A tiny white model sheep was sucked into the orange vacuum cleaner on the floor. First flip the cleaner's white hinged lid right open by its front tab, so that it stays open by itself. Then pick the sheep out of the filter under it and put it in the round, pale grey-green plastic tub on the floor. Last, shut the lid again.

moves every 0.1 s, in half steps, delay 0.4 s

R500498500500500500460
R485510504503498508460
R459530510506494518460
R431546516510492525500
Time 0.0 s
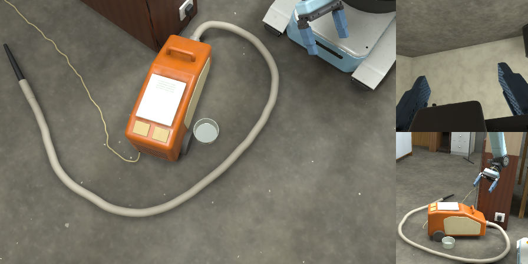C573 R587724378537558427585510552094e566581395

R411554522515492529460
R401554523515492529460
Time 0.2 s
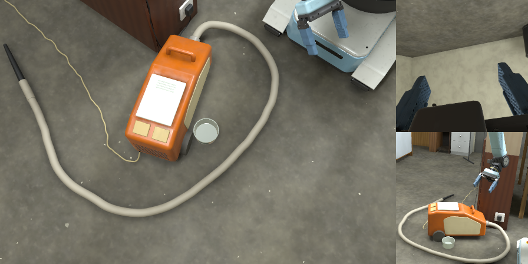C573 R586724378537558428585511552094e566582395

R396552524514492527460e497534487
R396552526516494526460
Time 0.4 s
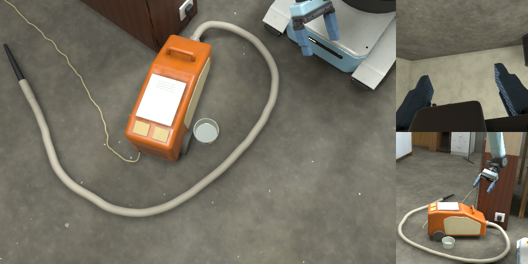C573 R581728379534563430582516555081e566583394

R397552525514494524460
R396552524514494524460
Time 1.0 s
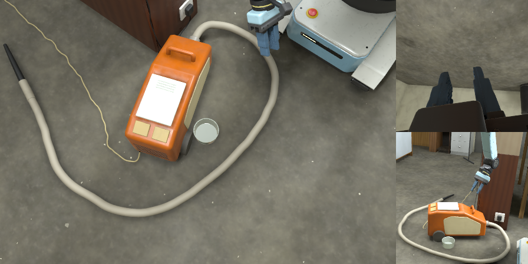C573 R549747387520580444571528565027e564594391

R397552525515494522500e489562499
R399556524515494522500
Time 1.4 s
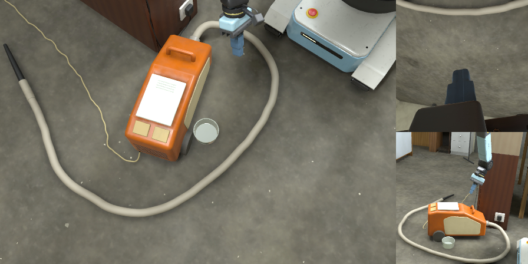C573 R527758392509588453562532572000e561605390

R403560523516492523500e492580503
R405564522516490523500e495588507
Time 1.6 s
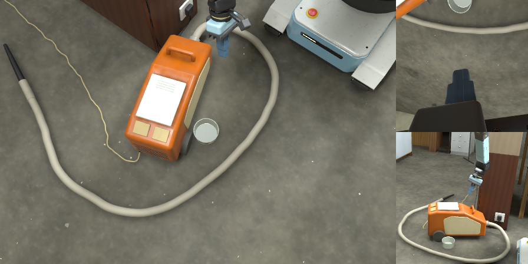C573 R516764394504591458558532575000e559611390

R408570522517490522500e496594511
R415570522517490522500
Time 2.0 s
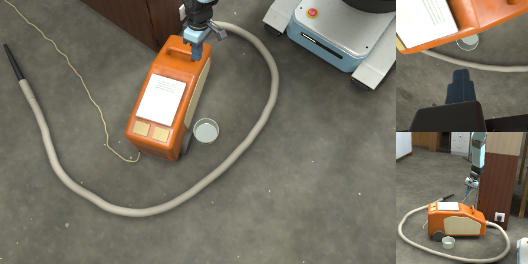C573 R495778399492595469547531582000e556627392

R457554511512492516500
R475534507509494511500
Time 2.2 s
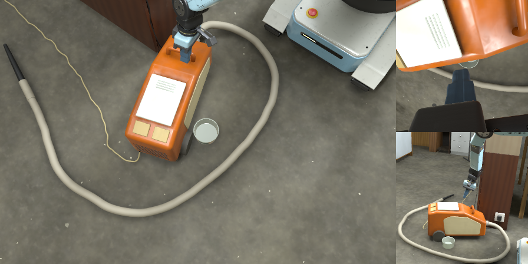C573 R486786402486596475542529586000e556637393

R490514503
R497498500500500503500
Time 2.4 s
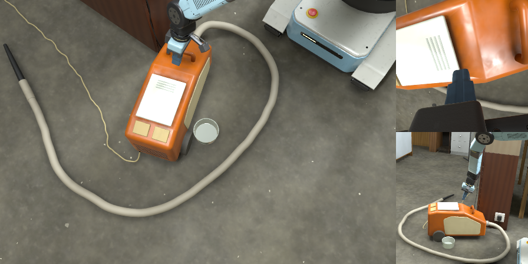C573 R478793403480596480536526589000e555647395

hold
hold
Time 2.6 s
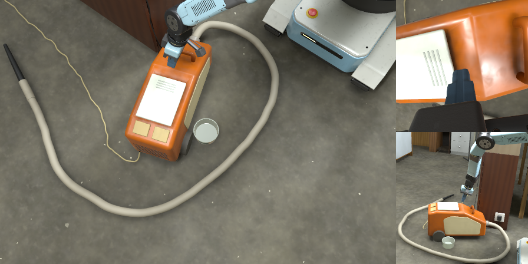C573 R474799404476596483532524592000e555654397

hold
hold
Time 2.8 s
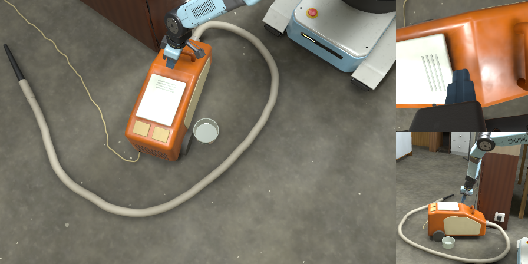C573 R473800404475595484531524592000e556657397

hold
R500492500
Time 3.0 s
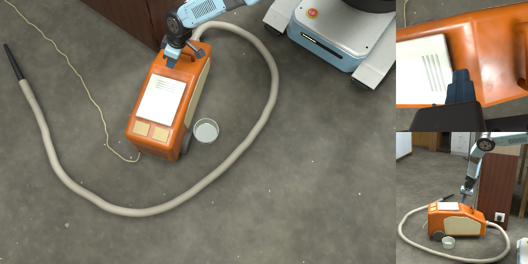C573 R474800404475595484531524592000e556657397

hold
hold
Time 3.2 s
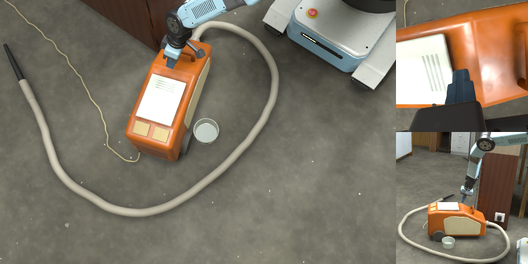C573 R474800404474595484531524592000e556657397

hold
R501514492510500497500e517526492
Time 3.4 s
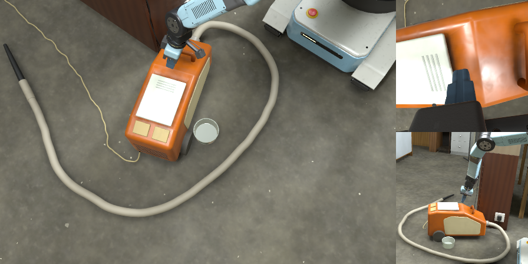C573 R474800404474595484531524592000e556657397

R500530484521500494500e530554489
R502540480521500494500e534568491
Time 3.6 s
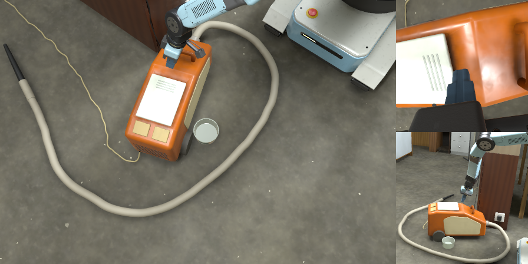C573 R474799404474595484531524592000e556656397

R497534487515500496500
R498530488509500498500
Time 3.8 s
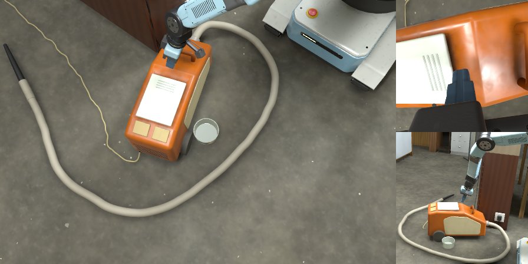C573 R473800404475595484532523592000e556656397

R497524492504500499500
R499520496
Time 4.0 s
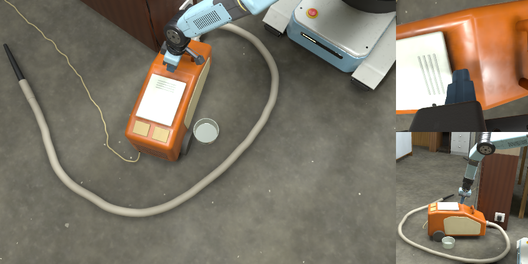C573 R473804402477597492532515594000e559662396

R500518497
R500514497
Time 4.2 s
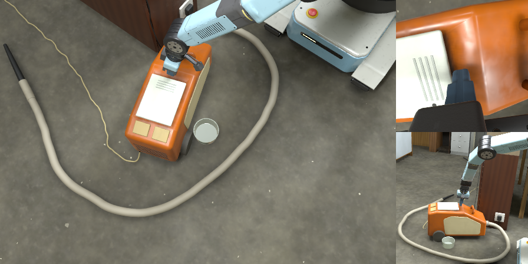C573 R473808401479598497532510594000e562668396

R499518498
R501520502
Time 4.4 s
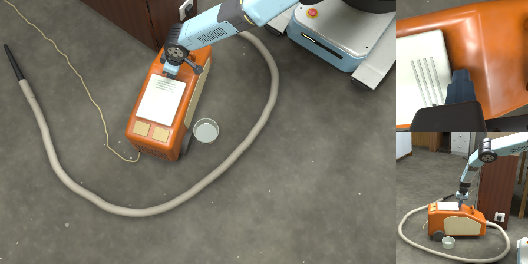C573 R473811400479598498532508594000e563673397

hold
hold
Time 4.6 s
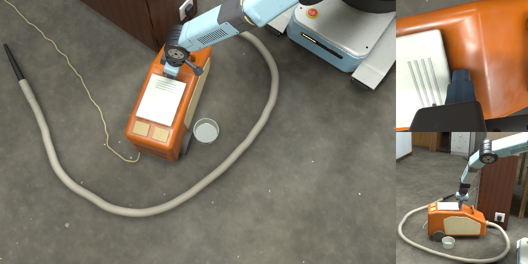C573 R473812400479598498532508594000e563675398

R502520506498500501532
R502520509497500502500
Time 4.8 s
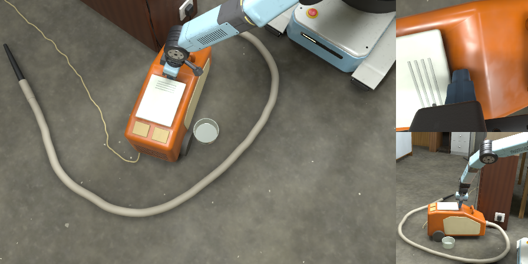C573 R473812399480598498532508594000e563675398

R504520512495500504500
R506518518494500505500
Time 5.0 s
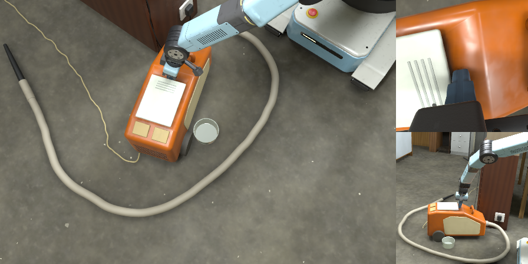C573 R473812399480598498532508594000e563675398

R506518521485500507500
R506516518476500509500e456474538
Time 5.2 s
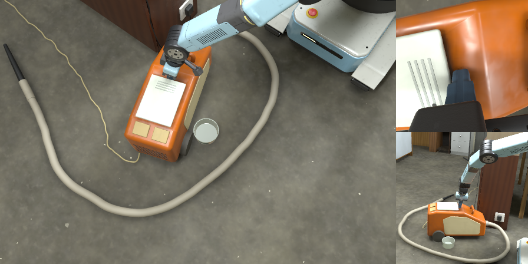C573 R473812399480598497532509594000e562675398

R505514516469500509500e454476544
R506510513467500510500
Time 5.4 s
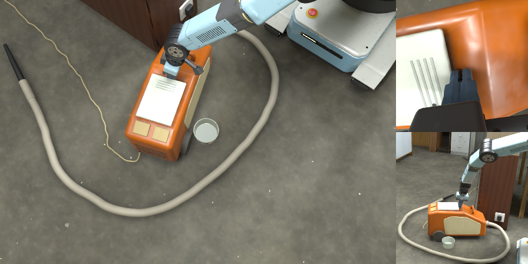C573 R473812400479598495532512594004e561673399

R505508509469500512500
R502504503470500511500
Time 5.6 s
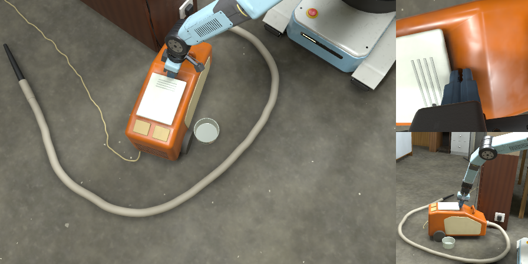C573 R473812401476596488531520593005e558670400

R499496493473500508500
R496486482475500510500
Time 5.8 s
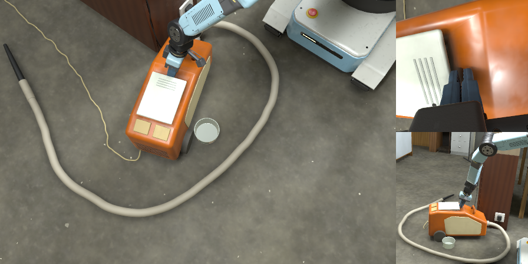C573 R473811401472593476530532590007e553666404

R492476473475500510500
R491458469475500510500
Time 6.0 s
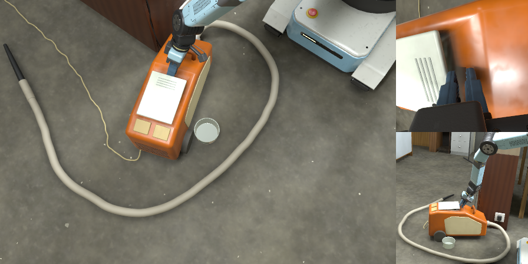C573 R474810402468588465529545585016e551665407

R490442467478500507500
R488432466487500506500
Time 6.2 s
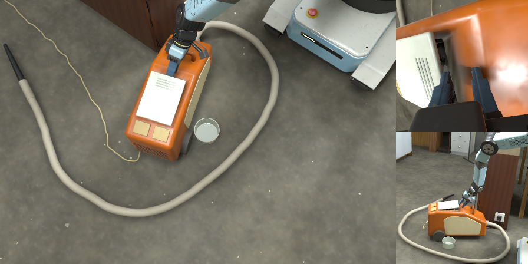C573 R473809401465583456527554580029e549665409

R486424463498500501500
R485420456506500498500
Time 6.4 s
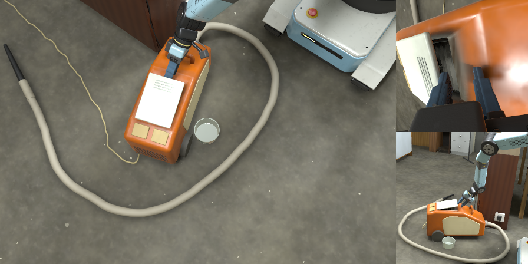C573 R472806398462577448525563574032e548666411

R481424444508500497500
R477430432510500497500e517442461
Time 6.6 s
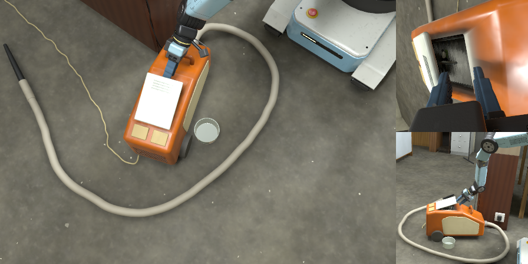C573 R471800395460572443523568569032e547663411

R473436421510500497500e520454464
R473444414510500497500
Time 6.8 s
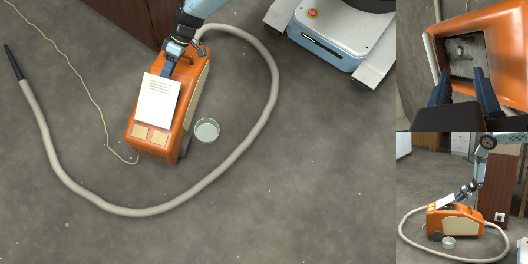C573 R470793391460572443523568569032e547656408

R471458418508500497500
R476470425508500497500
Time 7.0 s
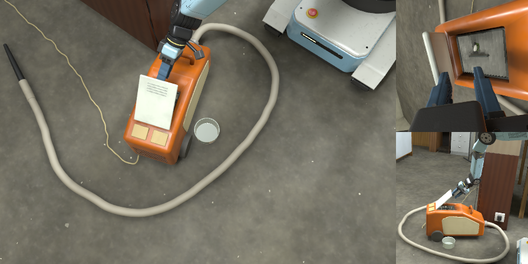C573 R468785384461574445524566571032e548649405

R480482439508500497500
R486488453
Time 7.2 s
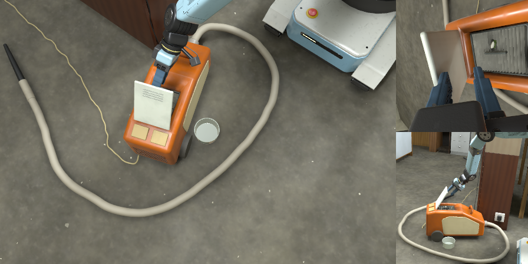C573 R465779375462576448525563574032e550644401

R489494470503500500500
R494494482
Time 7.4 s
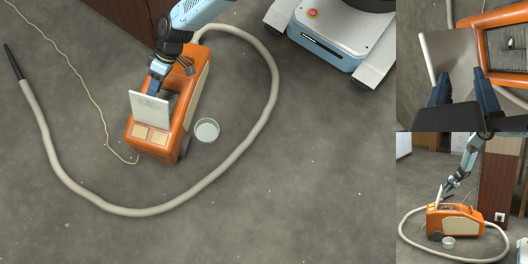C573 R462776367463578450526560576032e551641399

R497496492
hold
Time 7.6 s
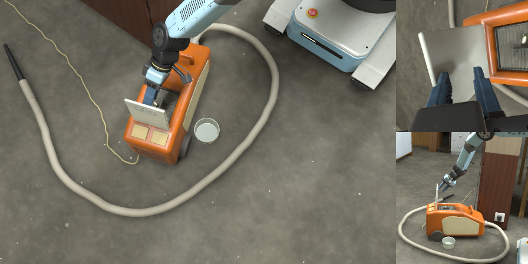C573 R460775361464580452526558577032e552641398

R500496500
hold
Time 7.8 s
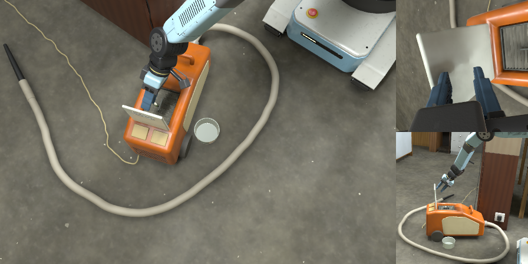C573 R459774358464581453526557578032e552643398

R501498504503500500500
R503508523513496500500
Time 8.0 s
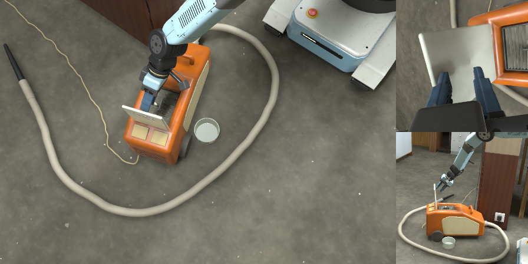C573 R459774357464581453526557578032e552643398

R506522543526492500500
R507544553531492501500
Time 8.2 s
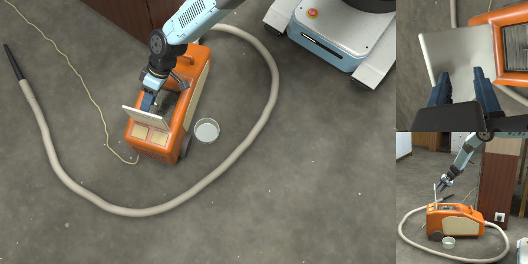C573 R459774357464580453526557578032e552643398

R508562552532492502500e524560489
R506576543532492505500e531584488
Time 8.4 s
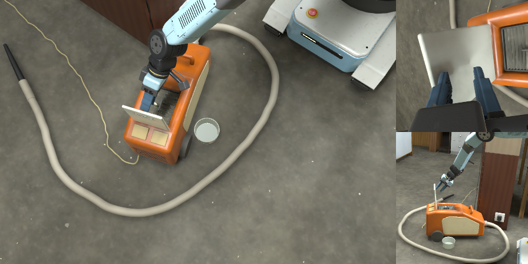C573 R459775358464581454526556579032e552643398

R506580533533494507500
R500574526532494508500
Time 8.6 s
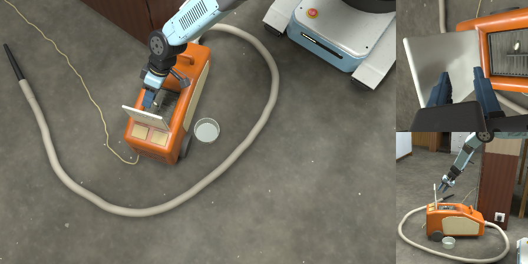C573 R459778363465586462523547585032e553644397

R495562519532494511500
R494550515530492512500
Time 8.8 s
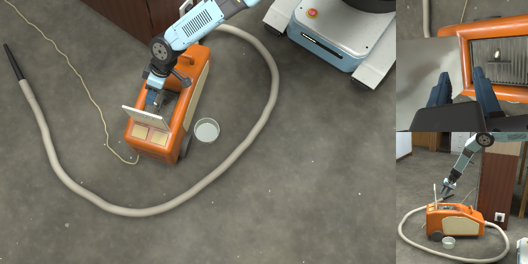C573 R460786369466589471520537591032e555650396

R497538510527492512500
R498520504
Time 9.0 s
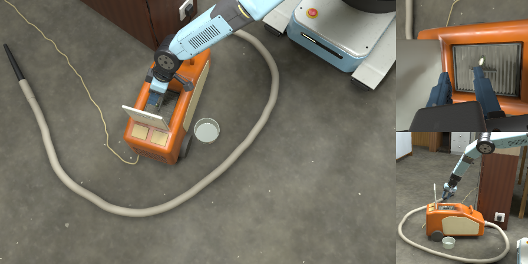C573 R460795372464591481517526595032e559660395

R500504500505500503500
R498496501
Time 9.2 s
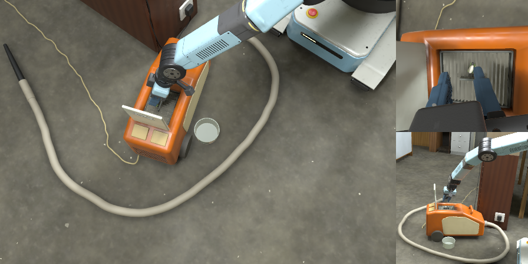C573 R460802374461592491514516598032e563671396

hold
hold
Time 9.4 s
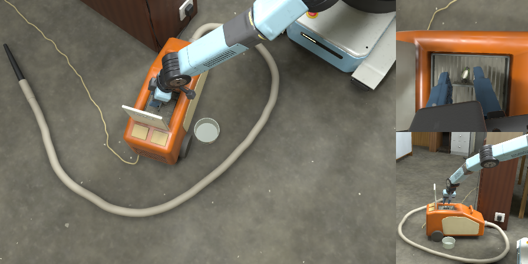C573 R459806375458591498510507599032e567681397

R497510500
R493524501
